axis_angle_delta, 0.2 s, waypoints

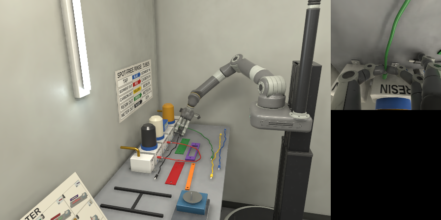R 648 -342 831, 38 2 -92, -5 100 0, 0, tips 0 -14 157, 30 94 176, 0 10 159, -30 99 174. Base. Camera 228 1478 1570, 27 -91 -30, -96 -28 -3

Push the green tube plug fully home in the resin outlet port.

position: 1.3 0.2 0.1; rotation: -0.57 -0.65 -0.50 0.2; gripper: 0.0; thumb: 0.0 1.6 -0.9; index: 0.0 0.0 0.0; middle: 0.0 -2.5 -1.7; ring: 0.0 -0.5 0.2
base: 0.0 0.0 0.0
